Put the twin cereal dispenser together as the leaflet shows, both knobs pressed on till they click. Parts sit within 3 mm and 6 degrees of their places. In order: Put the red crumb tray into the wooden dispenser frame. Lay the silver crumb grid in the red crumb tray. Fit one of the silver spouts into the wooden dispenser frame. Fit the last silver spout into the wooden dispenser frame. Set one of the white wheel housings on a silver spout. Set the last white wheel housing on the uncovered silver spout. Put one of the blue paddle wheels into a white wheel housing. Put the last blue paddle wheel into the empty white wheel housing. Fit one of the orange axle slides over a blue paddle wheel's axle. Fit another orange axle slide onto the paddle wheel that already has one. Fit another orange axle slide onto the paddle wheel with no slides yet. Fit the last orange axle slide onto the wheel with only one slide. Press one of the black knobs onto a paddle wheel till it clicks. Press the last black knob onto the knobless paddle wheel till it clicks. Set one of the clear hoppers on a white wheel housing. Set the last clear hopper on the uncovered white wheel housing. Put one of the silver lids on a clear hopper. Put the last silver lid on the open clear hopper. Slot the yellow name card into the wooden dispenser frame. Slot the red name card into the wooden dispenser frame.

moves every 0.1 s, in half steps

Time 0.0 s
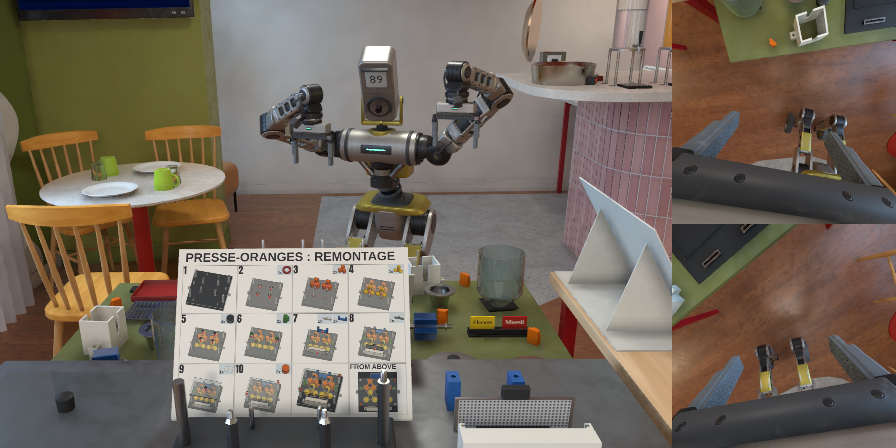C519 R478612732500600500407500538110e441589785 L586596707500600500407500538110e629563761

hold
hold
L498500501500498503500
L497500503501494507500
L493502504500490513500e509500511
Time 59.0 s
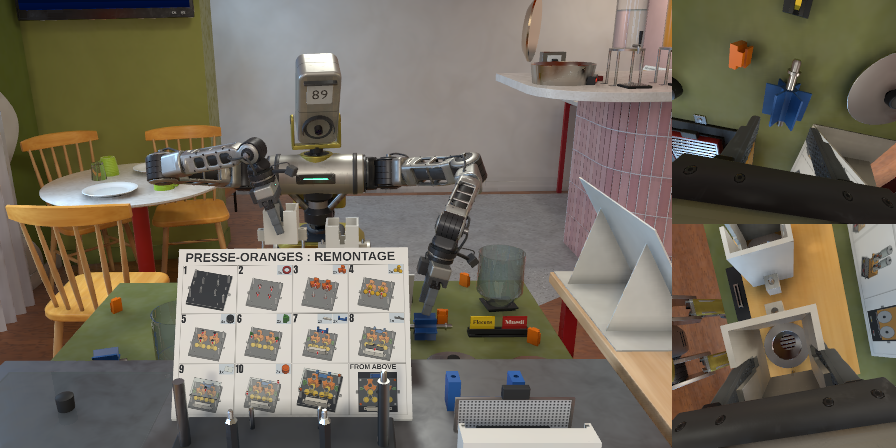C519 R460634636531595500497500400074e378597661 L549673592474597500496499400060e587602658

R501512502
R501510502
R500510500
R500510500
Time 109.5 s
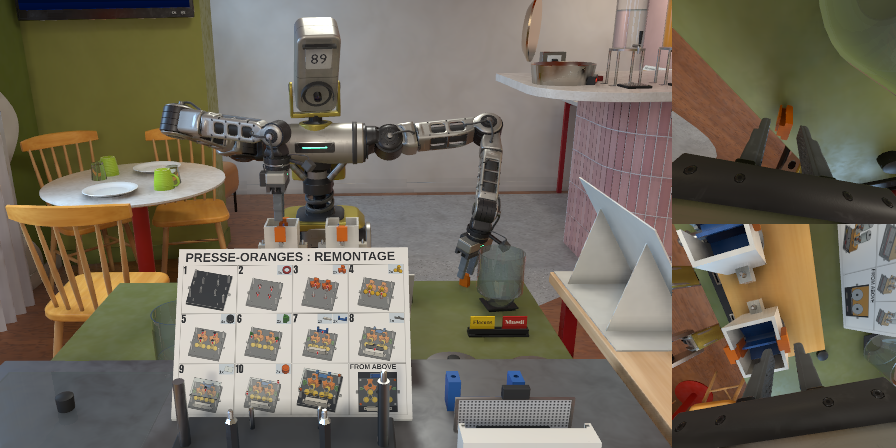C519 R460624626499600500496500400026e394564654 L590685670483597519426500433035e611584713

hold
hold
hold
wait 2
R468498493500506487500 L500482500
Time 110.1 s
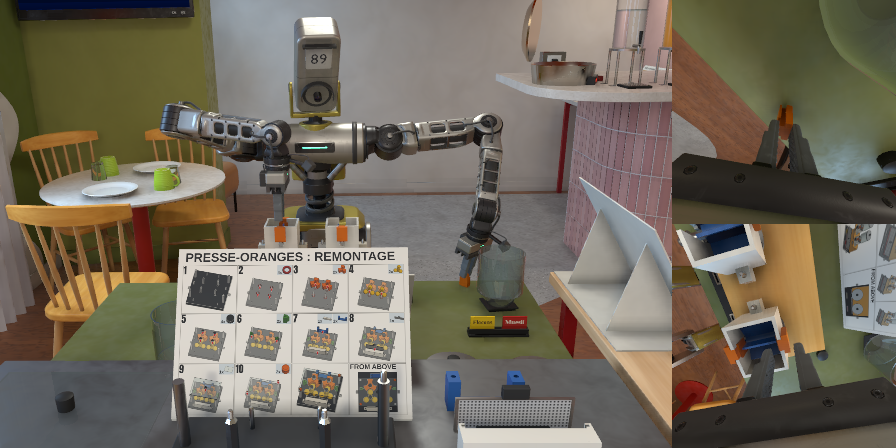C519 R460624626499600500496500400026e394564654 L590685670483597519426500433014e611584713

R436498486499514474505 L494462500500504500500
R412508480500520466500 L465450493499522498500
R407526477500520466509 L435450485500544500500
R407548474497520466500e407558579 L415456480501556502500
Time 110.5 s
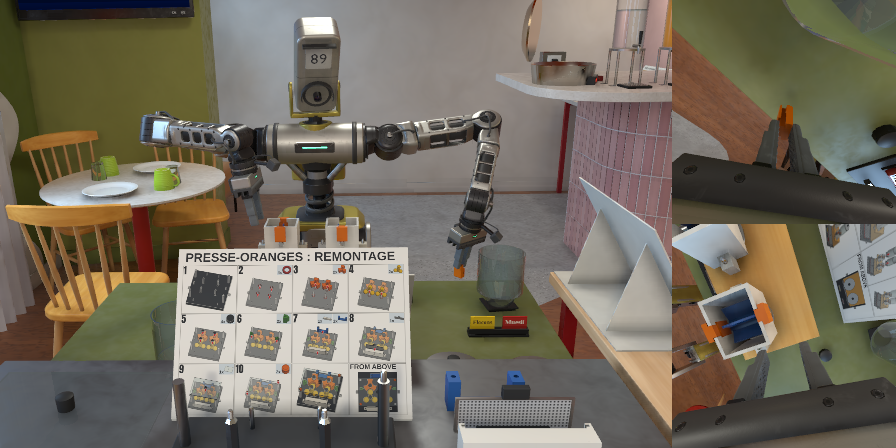C519 R443626622521598498484502401040e373574665 L583676668486597521416500446014e611583713

R414566473494522465511 L405462481501560502500
R434584469494522465500 L399468483500560500500
R453596466493522467509 L396470483498558501500
R467602465488520468500 L398470482500558503500
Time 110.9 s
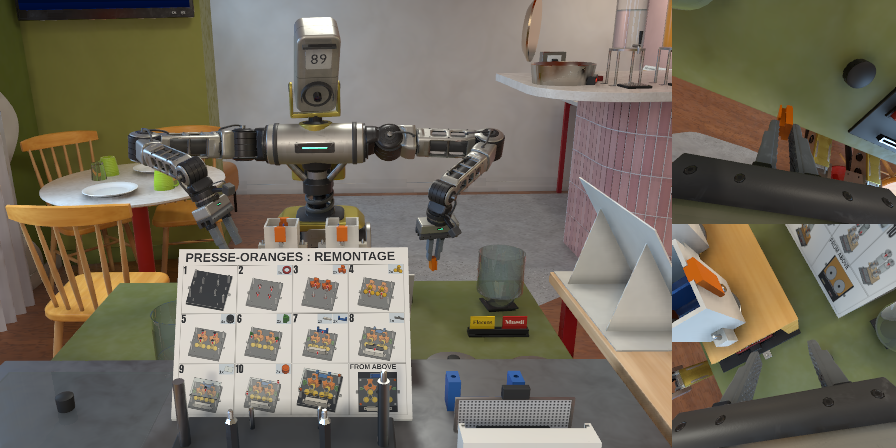C519 R429643616544589489469504405060e361587679 L563668664496597525401499487014e611596703

R470602465485520470500 L402466480501560502500e470588405
R465600462485520473500 L409458482500560500500e458574397
R458596460485518473500 L416446484500560500500e449550394
R452594462485516476500 L423434486501558502500e442518392
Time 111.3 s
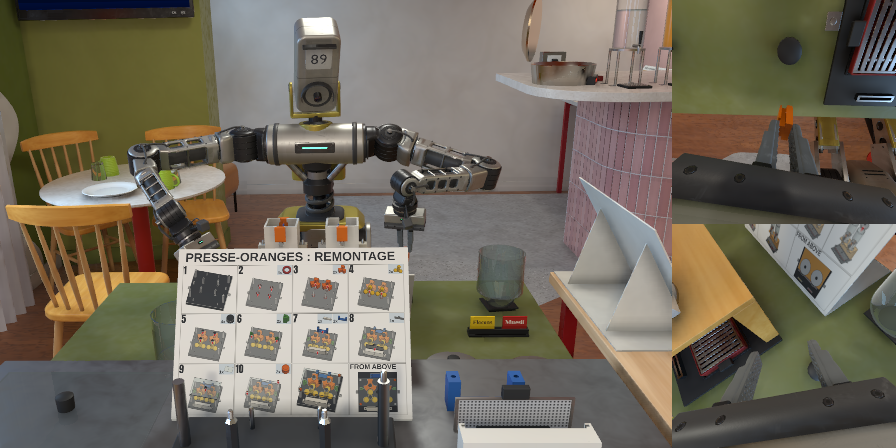C519 R421664608559577474457502410060e358598683 L543659661507597524405499531014e602612682

R450590466485516479500 L429426484503558500500e440480389
R457574471487514482500 L433420483502560499500e437450391
R468556477488512486500 L435414482500560500500e432426401
R484528487 L435410482500558500500e430412415
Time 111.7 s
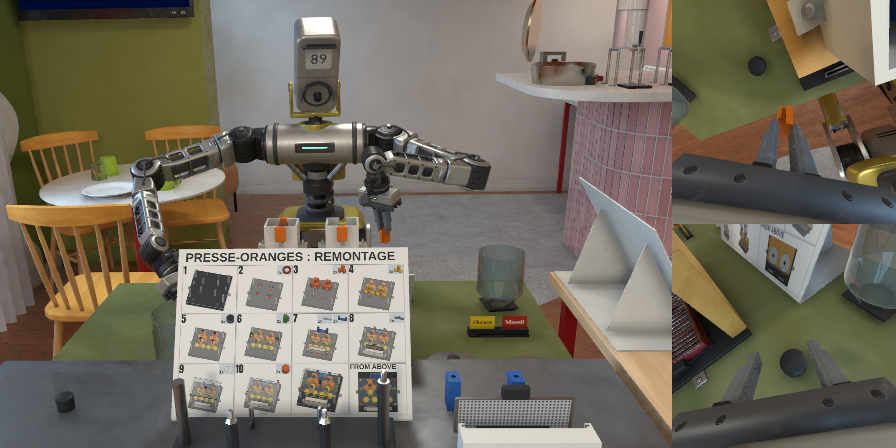C519 R412680602565566461448500414060e360609684 L528642657517597519427499568014e589603659

R496510495497502497500e503508500 L435410482500558500500e426400431
R502498499 L432416479500558500500e422396445
L430426473500558500500e424394462
L430442467498558501500e425404477
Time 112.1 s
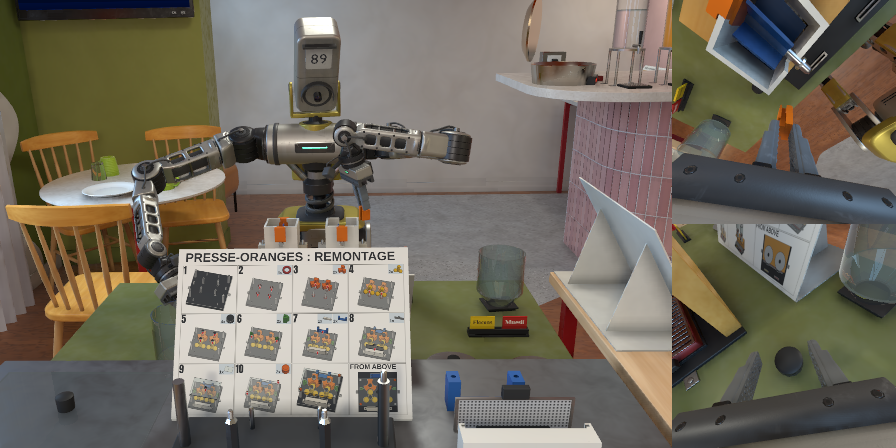C519 R411681602565564460448500415060e360610684 L514624652524596511463499593014e572581647

L432460463498558501500e433414489
L443484464498552501500e444434495
L456502469498542501500e457454499
L476506481498524501500e477476501
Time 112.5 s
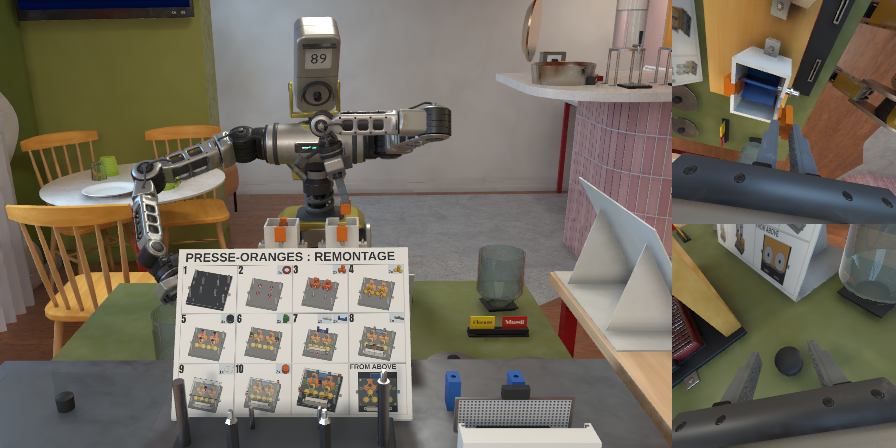C519 R411681602565564460448500415060e360609684 L502620645526597501499500600014e560567645

L491504492
L499500498
hold
L501500502500500500500
